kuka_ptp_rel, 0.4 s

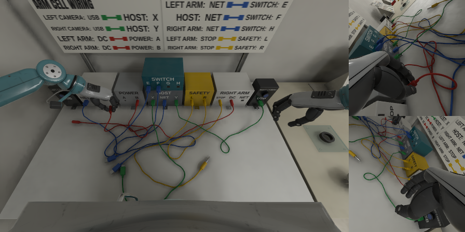R joints 83 95 -85 121 106 -50 -32, 370 -359 174, 0 0 -100, 64 77 0, 28, tips 16 25 124, 24 68 125, 7 69 125. L joints 70 60 -77 90 108 -56 -60, 482 272 86, 4 1 -100, -22 98 0, 8, tips 15 -34 125, 23 -56 125, 7 -56 126. Torso joints 352. Base. Head 0 55. Camera 125 0 547, 57 0 -82, 0 -100 0

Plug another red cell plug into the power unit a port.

R: PTP_REL {A1 0.01, A2 0.09, A3 0.02, A4 0.15, A5 -0.06, A6 0.01, A7 0.09}
R: GRIP(27.4)
L: PTP_REL {A1 -0.24, A2 -13.91, A3 1.03, A4 -18.23, A5 2.39, A6 -7.63, A7 -16.25}
L: GRIP(0.0)
